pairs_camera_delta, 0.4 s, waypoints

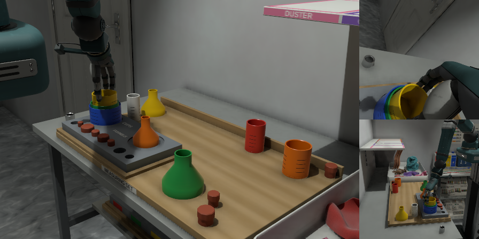R -219 -78 1129, 0 93 37, 14 -36 92, 64, tips 15 6 124, 21 85 126, 4 85 125. Base. Camera 477, 1 -93 -37

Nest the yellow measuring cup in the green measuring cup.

position x=+0 y=+9 z=+4 rotation rx=+0.1 ry=-0.1 rz=+0.1 grip=-15 thumb thumb_x=+0 thumb_y=+13 thumb_z=+0 index index_x=+0 index_y=-9 index_z=+0 middle middle_x=+0 middle_y=-4 middle_z=+0 | base forward=+0 left=+0 turn_left=+0.0
